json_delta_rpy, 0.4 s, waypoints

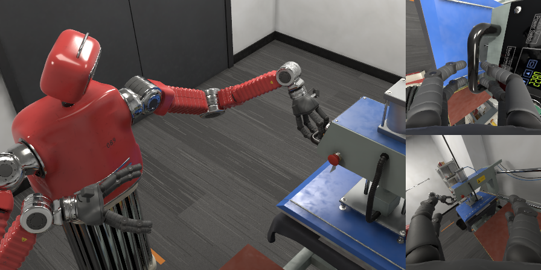R 409 -65 1436, 48 87 -15, 78 -50 -37, 126, tips 18 -74 147, 18 74 147, -18 74 147, -18 -74 147. L 404 683 1166, 59 0 -81, 81 -1 59, 25, tips 18 20 147, 18 -21 147, -18 -21 147, -18 21 147. Camera 1141 -481 2280, -59 51 -63, 70 71 -8

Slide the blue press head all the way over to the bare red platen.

{"right": {"position": {"x": -0.3, "y": -0.1, "z": 0.1}}, "left": {"position": {"x": 5.3, "y": 0.1, "z": -7.7}, "rotation": {"roll": 0.1, "pitch": -0.2, "yaw": 0.1}, "grip": 0.08, "thumb": {"thumb_x": 0.0, "thumb_y": -8.2, "thumb_z": 0.0}, "index": {"index_x": 0.0, "index_y": 7.9, "index_z": 0.0}, "middle": {"middle_x": 0.0, "middle_y": 7.9, "middle_z": 0.0}, "ring": {"ring_x": 0.0, "ring_y": -8.0, "ring_z": 0.0}}}
